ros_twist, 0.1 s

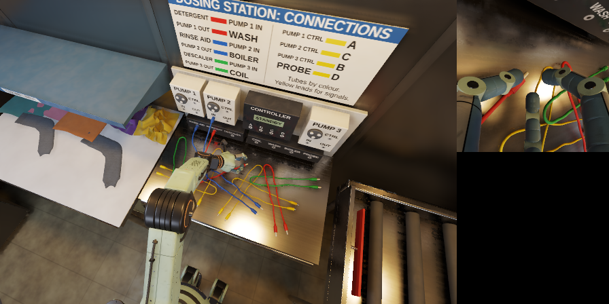R 650 -4 960, 57 -49 -66, -39 -87 32, 26, tips 0 -21 147, 18 10 146, -18 10 146. Base. Camera 199 -141 1909, 44 20 -88, 38 -93 -2

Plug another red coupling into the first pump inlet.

twist: {linear: {x: -0.006, y: -0.012, z: -0.051}, angular: {x: -0.02, y: 0.27, z: -0.06}}
gripper: {position: 0.025}
thumb: {thumb_x: 0.000, thumb_y: 0.000, thumb_z: 0.000}
index: {index_x: 0.000, index_y: 0.000, index_z: 0.000}
middle: {middle_x: 0.000, middle_y: 0.000, middle_z: 0.000}
cmd_vel: {linear: {x: 0.000, y: 0.000}, angular: {z: 0.00}}
